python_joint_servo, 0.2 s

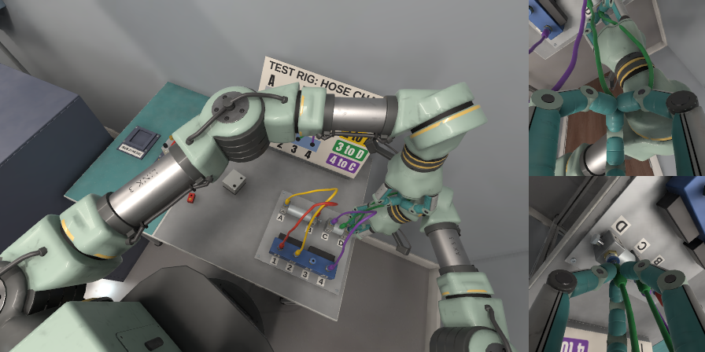R joints 85 22 -91 61 -108 101 63, 590 -129 91, -16 22 -96, -52 81 27, 8, tips 0 -9 146, 10 7 146, -12 7 146. L joints 104 -4 -83 55 -110 101 48, 581 -134 317, 11 -32 -94, 95 32 0, 1, tips 0 8 134, 8 -4 129, -6 -6 134. Torso joints 381. Base. Camera 223 -6 765, 41 25 -88, 65 -76 9
right.servo_j([1.477, 0.390, -1.594, 1.058, -1.891, 1.768, 1.092])
right.gripper.move(0.008)
right.move_thumb(0.000, -0.009, 0.146)
right.move_index(0.010, 0.007, 0.146)
right.move_middle(-0.012, 0.007, 0.146)
left.servo_j([1.816, -0.066, -1.441, 0.959, -1.914, 1.758, 0.838])
left.gripper.move(0.001)
left.move_thumb(0.000, 0.008, 0.134)
left.move_index(0.008, -0.004, 0.129)
left.move_middle(-0.006, -0.006, 0.134)
torso.move(0.381)
base.move(0.000, 0.000, 0.000)

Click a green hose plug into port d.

right.servo_j([1.471, 0.390, -1.595, 1.059, -1.893, 1.764, 1.096])
right.gripper.move(0.000)
right.move_thumb(0.000, 0.001, 0.141)
right.move_index(-0.007, -0.002, 0.136)
right.move_middle(0.006, -0.001, 0.136)
left.servo_j([1.817, -0.066, -1.441, 0.958, -1.914, 1.759, 0.837])
left.gripper.move(0.000)
left.move_thumb(0.000, 0.000, 0.128)
left.move_index(0.006, -0.003, 0.128)
left.move_middle(0.003, 0.002, 0.127)
